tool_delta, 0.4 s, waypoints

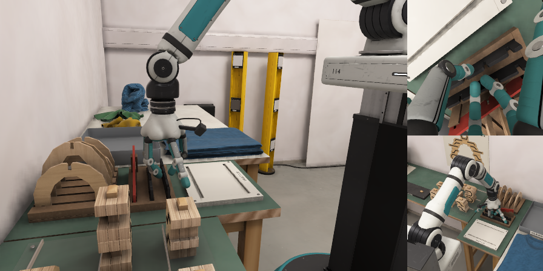R -94 265 626, 0 100 0, -97 0 -24, 17, tips 0 -17 147, 111 -36 131, 10 13 147, -10 13 146, -113 -37 129. Base. Camera 320, 1 26 96, 100 -2 0

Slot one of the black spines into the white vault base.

R500500516500500500488t500507500i502499498m495494500r504495501l500500500 B500500500
